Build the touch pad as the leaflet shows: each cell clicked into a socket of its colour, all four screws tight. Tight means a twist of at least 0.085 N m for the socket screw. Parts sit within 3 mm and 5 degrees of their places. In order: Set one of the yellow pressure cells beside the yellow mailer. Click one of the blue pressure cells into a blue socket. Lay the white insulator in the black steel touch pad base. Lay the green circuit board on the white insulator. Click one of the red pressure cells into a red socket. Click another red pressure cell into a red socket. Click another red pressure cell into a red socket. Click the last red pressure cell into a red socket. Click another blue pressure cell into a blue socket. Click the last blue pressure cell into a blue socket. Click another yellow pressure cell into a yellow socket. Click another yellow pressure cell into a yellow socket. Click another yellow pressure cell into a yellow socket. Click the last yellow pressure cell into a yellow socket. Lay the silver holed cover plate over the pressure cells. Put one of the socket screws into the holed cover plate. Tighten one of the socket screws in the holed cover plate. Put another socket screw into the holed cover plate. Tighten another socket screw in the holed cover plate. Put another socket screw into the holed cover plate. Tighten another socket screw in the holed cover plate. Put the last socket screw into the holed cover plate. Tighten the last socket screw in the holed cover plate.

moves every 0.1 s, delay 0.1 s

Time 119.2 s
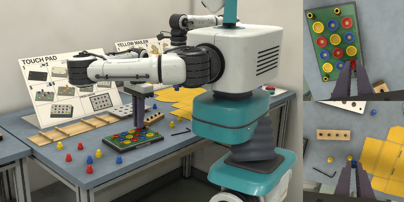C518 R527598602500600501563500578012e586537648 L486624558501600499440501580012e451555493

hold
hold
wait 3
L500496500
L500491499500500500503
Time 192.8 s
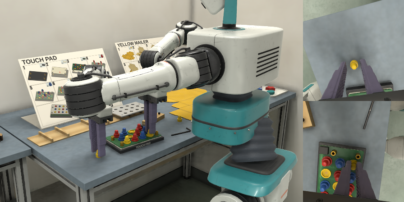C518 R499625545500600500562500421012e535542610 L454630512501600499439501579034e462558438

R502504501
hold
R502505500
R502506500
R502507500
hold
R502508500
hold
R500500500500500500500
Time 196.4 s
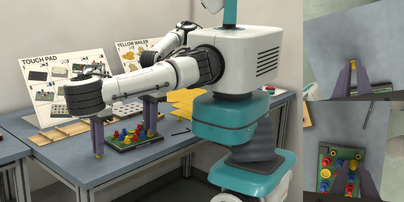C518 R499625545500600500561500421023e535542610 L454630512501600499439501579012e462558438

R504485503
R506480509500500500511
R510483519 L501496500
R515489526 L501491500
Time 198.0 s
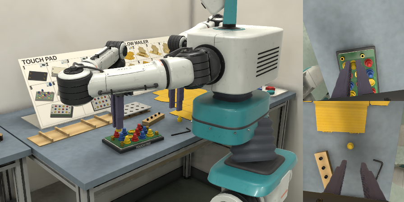C518 R526618590500600500561501421034e578539646 L472614534501600499439501579012e451558465

R509524515 L515512517
R504525506 L510518511
R501519502 L506516506
R500512500 L503511503
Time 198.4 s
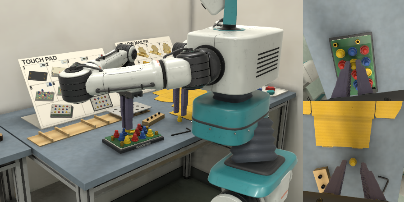C518 R530627595500600500562500421034e582543648 L477619540501600499439501579012e450560471

R500505500
hold
R500500500 L500500500
hold
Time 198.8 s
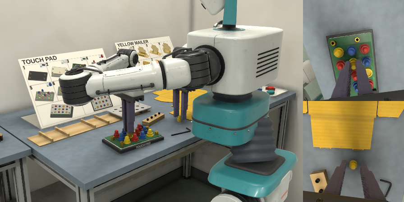C518 R530630596500600501561500421034e581545648 L478622541501600499439501579012e450562472

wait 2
L500501500
L501502500
L501503500
hold
L500502500
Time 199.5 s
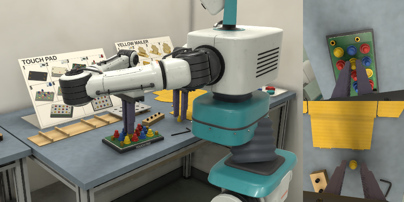C518 R530630596500600501561500421034e581545648 L478623541501600499439501579012e450562472

L500503500
L500503500
L501502500
L501502500
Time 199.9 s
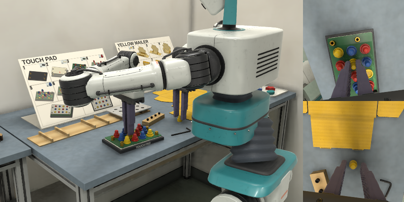C518 R530630596500600501561500421034e581545648 L478624541501600499439501579012e451563472

L501503500
L500504500
L500504500
L501505500
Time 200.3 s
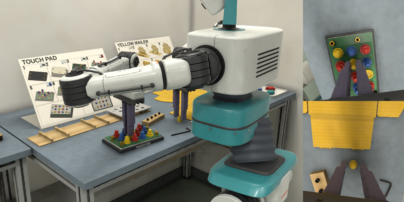C518 R530630595500600501561501421034e581545648 L478624541501600500439501579012e451563472

L500506500
L500507500
L500508500
L500509500
L500500500
hold
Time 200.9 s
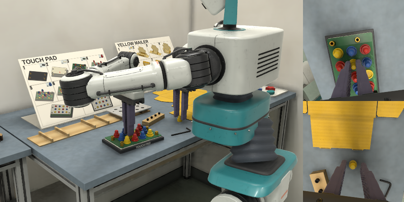C518 R530630595500600501561501421034e581545648 L478624541501600500439501579012e451563472

hold
hold
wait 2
R500501500
hold
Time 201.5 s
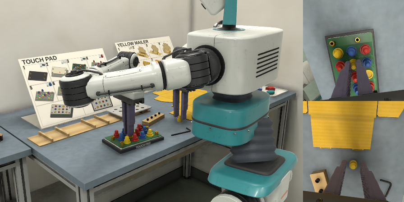C518 R530630596500600501561500421034e581545648 L478624541501600500439501579012e451563472

R499501499
R499501499
hold
hold
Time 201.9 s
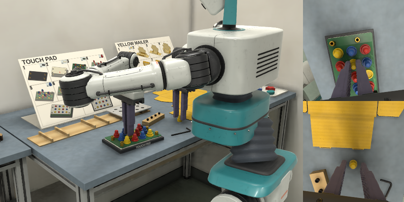C518 R529630595500600501561500421034e581545648 L478624541501600500439501579012e451563472

R500500500500500500466
hold
hold
hold
hold
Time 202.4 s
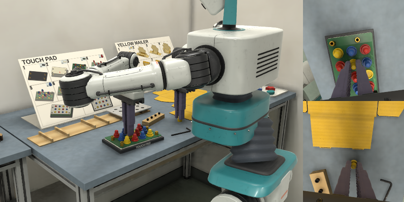C518 R529630595500600501561500421012e581545648 L478624541501600500439501579012e451563472

hold
hold
hold
L500500500500501500515
L500500500500500500511
L500500500500500500500
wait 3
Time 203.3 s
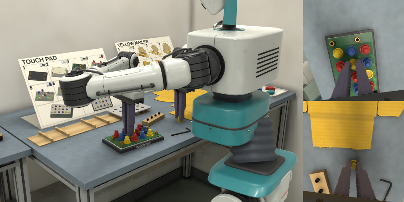C518 R529630595500600501561500421012e581545648 L478624541501600500439501579012e451563472

hold
hold
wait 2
R500497500 L500497500
R499491500 L500492500
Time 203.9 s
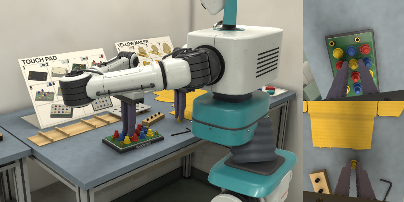C518 R529630595500600501561500421012e581545648 L478624541501600500439501579023e451563472

R498483499 L498485498
R498476498 L495480495
R494473494 L486482488
R489475489 L478487482500500500505
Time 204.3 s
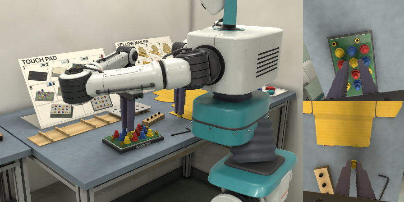C518 R529622595500600501561501421012e580540647 L476617539501600500439501580023e451559468

R481482483 L472491479
R476490479 L470492477499500500503
R472496477e466494483 L469493477
R471499476 L470493477
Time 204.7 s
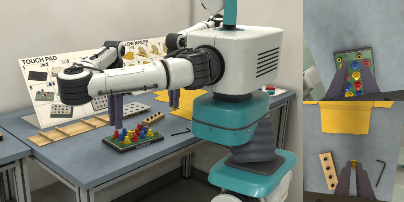C518 R520615587501600501561500421012e568537641 L464613530501600499439501579028e453557455

R471500475 L470493476
R472500475 L470494477
R472500475 L471495478
R471500476 L471494478500500500503
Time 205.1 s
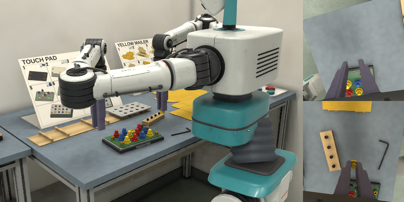C518 R509615577501600501561500421012e557537634 L453611521501600499439501579026e457556447

R471500476 L471493477
R472500476 L472493478
R473500476 L474494480e506494489
R473501476 L478495483
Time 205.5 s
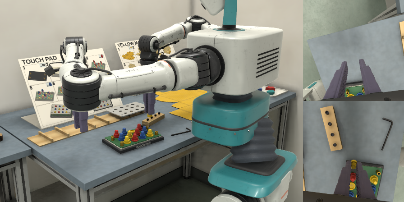C518 R496615567501600501561500421012e545538623 L440608511501600499439501580029e460554440

R473503476 L485497488
R475506478499500501500 L491498492
R481512483 L496499496
R488517489
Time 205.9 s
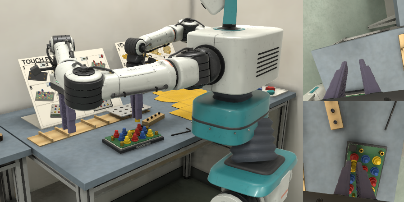C518 R484617555501600500561499421012e534542609 L433606505501600499439501579029e462553437

R493516494 L500500501500500501500
R497511497
R498505499 L500500500
hold
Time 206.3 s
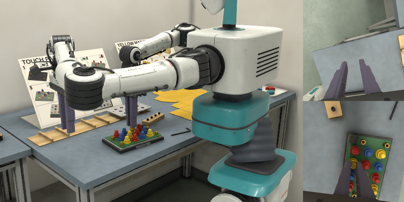C518 R481623553500600500561500421012e533544606 L432606505500600499439501580029e462553437

R500500500
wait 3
R501501500
R501502500
R501502500
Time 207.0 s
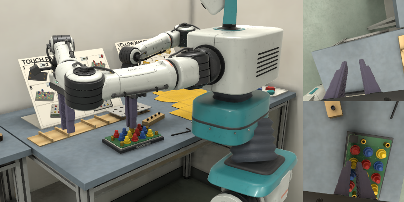C518 R481623553500600500561500421012e533544606 L432606505500600499439501579029e462553437

R501502500
R500502500
R500502500
R500502500
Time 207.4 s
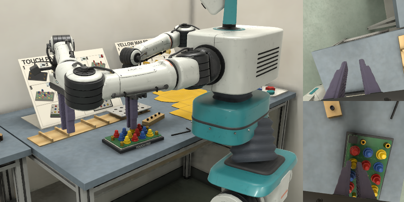C518 R481624553500600500561500421012e533545606 L432606505500600499439501579029e462553437

R500503500
R500503500
R501503500
R501503500
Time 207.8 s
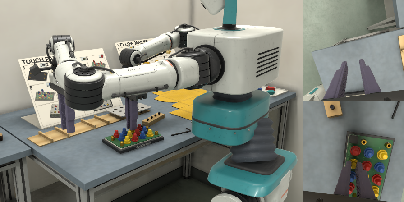C518 R481625553500600500561500421012e533545606 L432606505500600499439501579029e462553437

R501504500
R501505500
R501506500
R501507500
hold
R501508500
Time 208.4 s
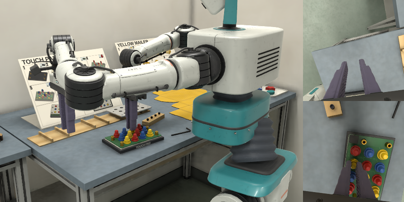C518 R481625553500600500561500421012e533546606 L433606505500600499439501580029e462553437

hold
R500500500500500500500
hold
hold
hold
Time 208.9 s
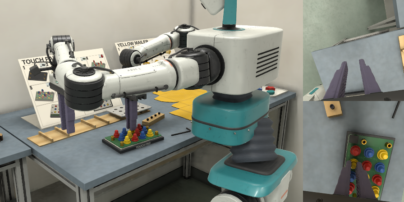C518 R481625553500600500561500421012e533545606 L432606505500600499439501579029e462553437

hold
hold
R501500500500500500514
R501500500500500500511
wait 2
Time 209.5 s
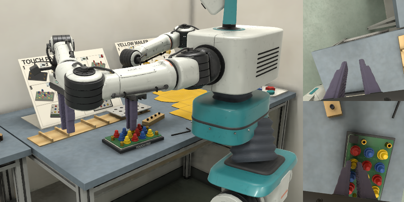C518 R481625553500600500561500421026e533545606 L432606505500600499439501579029e462553437

R500500500
hold
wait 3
R500496500
R500491500
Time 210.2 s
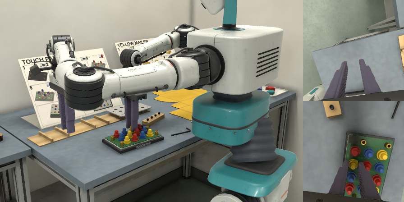C518 R481625553500600500561500421023e533545607 L432606505500600499439501579029e462553437

R500484502
R500479506500500500539
R498480516
R498485527500499499540
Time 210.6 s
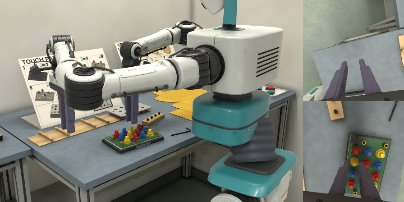C518 R481617556499600500561501421025e535541609 L432606505500600499439501579029e462553437

R497491534500499499540
R496496537500499500540
R496498538500498500523
R496499539500498500512
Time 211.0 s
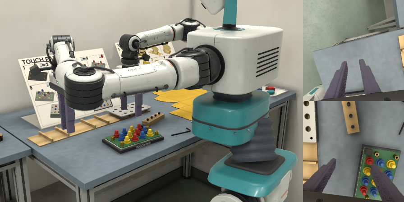C518 R480614570500600500563500422088e538540615 L432606505500600499439501579029e462553437

R496500539500498500500
R496501539501497500510
R495501539501497500500
R495500538500498500509
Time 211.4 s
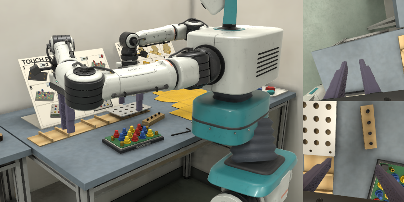C518 R477614589500600500566500425107e544541623 L432606505500600499439501579029e462553437

R494501539500498500500
R494502539500498500510
R494502538500498500500
R495502537501498500500
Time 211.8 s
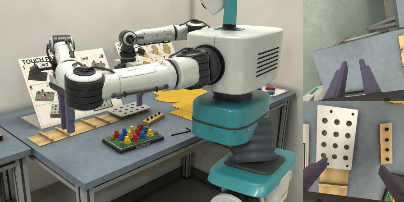C518 R475615606500600499569499427126e547543627 L432606505500600499439501579029e462553437

R496506532
R497510526501499500500
R498509518
R499506510
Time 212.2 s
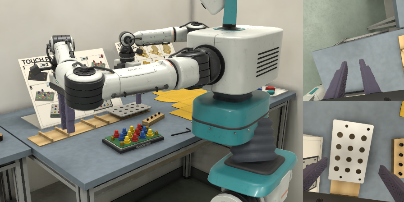C518 R474618618501600500570500428126e548546628 L432606505500600499439501579029e462553437

R499503505
R500501501500500500500
R500500500
hold
hold
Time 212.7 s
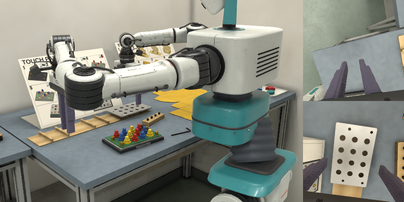C518 R474619619500600500570500428126e548546628 L432606505500600499439501579029e462553437

R500501500
R500502500
R500504501
R501505502
R501505502
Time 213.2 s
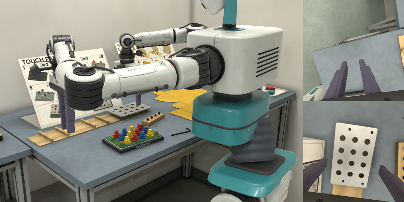C518 R474620619500600500570500428126e548547628 L432606505500600499439501579029e462553437

R501505502
R500506502
R500506502
R500505502
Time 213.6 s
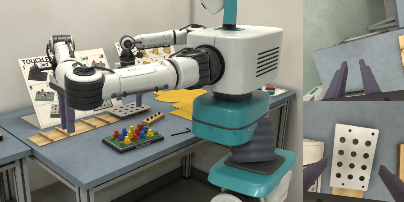C518 R474622620501600500570500428126e548548628 L432606505500600499439501579029e462553437

R500505502
R500505501
R501505501
R501506501
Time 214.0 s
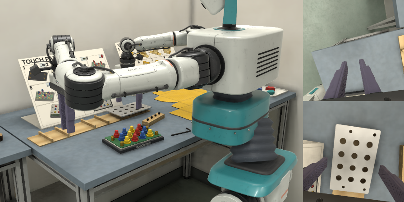C518 R474624621500600500570500428126e548549628 L432606505500600499439501579029e462553437

R500506500
R499506500
R500505500
R500505499
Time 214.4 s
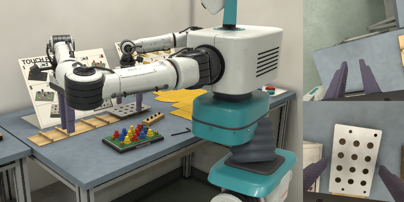C518 R474627621501600500570500428126e548550628 L432606505500600499439501579029e462553437

R500506499
R500506500
R500504500
R500503499
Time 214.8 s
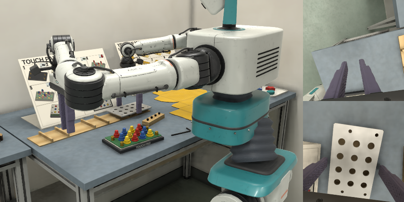C518 R474629621500600500570500428126e548552628 L432606505500600499439501579029e462553437

hold
R500501500
hold
hold
R500500500500500501492
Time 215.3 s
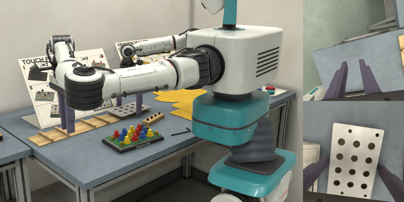C518 R474630621500600500570500428126e548552628 L432606505500600499439501579029e462553437

hold
R500500500500500500500
hold
R500500500500500500492
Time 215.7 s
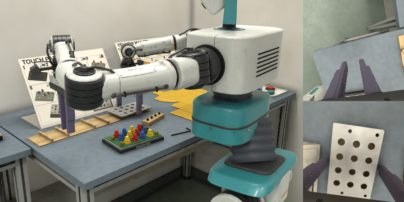C518 R474630621500600500570500428123e548552629 L433606505500600499439501579029e462553437

R501500500500500500492
R500500500500500500492
R500500500500500500492
hold
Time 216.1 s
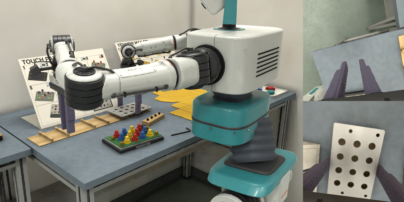C518 R474630621500600500570500429112e548552629 L432606505500600499439501579029e462553437

hold
R500496500
R501490500
R500480500
R501473498
R501472491
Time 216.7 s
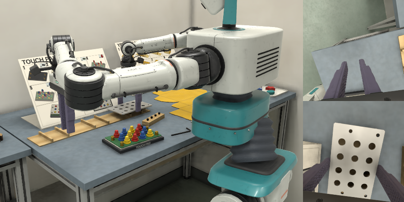C518 R474625621500600500570500428112e549548629 L432606505500600499439501579029e462553437

R502476484
R503485474500501499500
R504493466500502499500
R503497461500502500500
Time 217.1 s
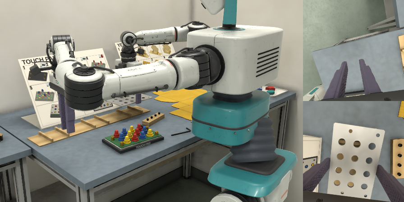C518 R475616612500600500569500428112e548544628 L432606505500600499439501579029e462553437

R503497460500502500500
R504497459
R505497460499501500500
R505497461499502500500e492494490
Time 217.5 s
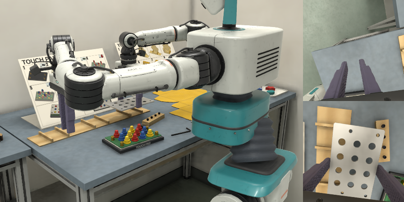C518 R477615596500600501567500426112e546543625 L432606505500600499439501579029e462553437

R505497462500502500500
R505499461500502500500
R505500461
R504499461499502500500
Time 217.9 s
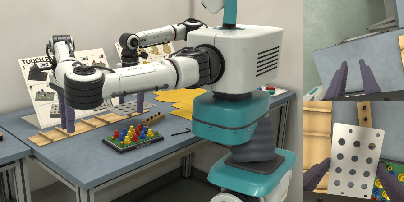C518 R479615577500600501565500424112e541541619 L432606505500600499439501579029e462553437

R503498461
R503498461500501500500
R504499461500502500500
R504501462
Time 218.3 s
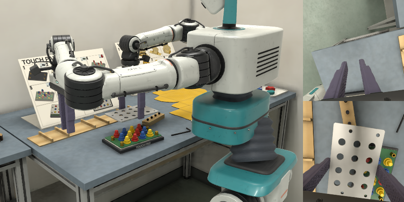C518 R481614560500600501563500422112e535540610 L432606505500600499439501579029e462553437

R503504465499501500500
R502510473
R501515481
R501514488
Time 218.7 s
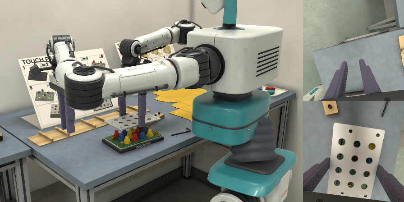C518 R482618546500600500562500421112e531543602 L432606505500600499439501579029e462553437

R501509493
R501504498
hold
R500499500
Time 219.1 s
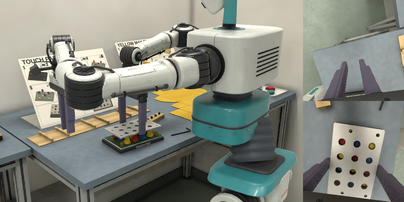C518 R482622544500600500562500421112e531544601 L432606505500600499439501580029e462553437

hold
R500499500501501500500
R500500500
R500500499500500500500
R501501499
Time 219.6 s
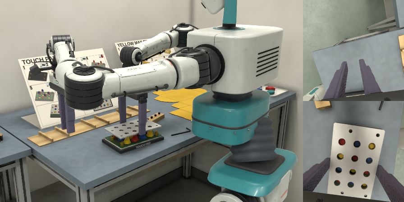C518 R482622544500600501561500421112e530544601 L432606505500600499439501579029e462553437

hold
R500502500
R500502500
R501502500
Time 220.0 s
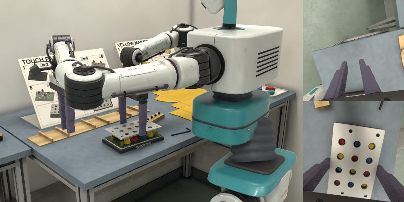C518 R482622543500600500561500421112e531544601 L432606505500600499439501579029e462553437

R501501500
R501501500
R500502500
R500502500
